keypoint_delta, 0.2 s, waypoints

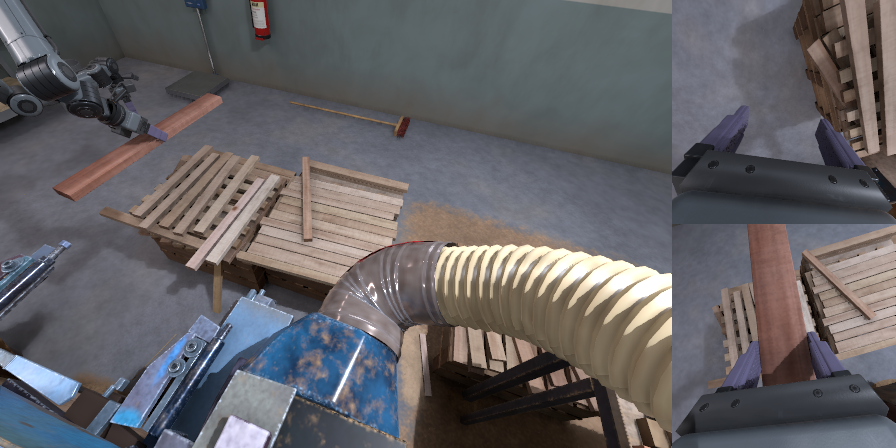R -556 526 795, 24 79 57, 92 0 -39, 64. L -1017 777 1381, 5 100 -1, 62 -3 -78, 94. Base. Camera 1531, 4 77 64, 100 -5 0

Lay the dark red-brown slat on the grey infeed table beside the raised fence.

R500498500510500496491500502 L500499500501501500501501500 B458538295
